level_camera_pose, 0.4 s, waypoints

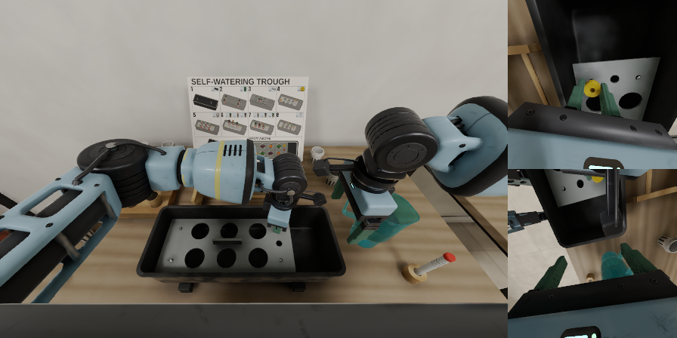R 203 366 213, 0 100 0, 0 0 100, 99. L 70 490 256, 0 100 0, -30 0 -95, 27. Base. Head 0 46. Camera 1408, 0 72 70, 100 0 0
R551592303500600500500500600099 L518623314500600500470500405027 B500500500 E500500

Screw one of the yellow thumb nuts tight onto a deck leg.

L518624314500600500470500405000
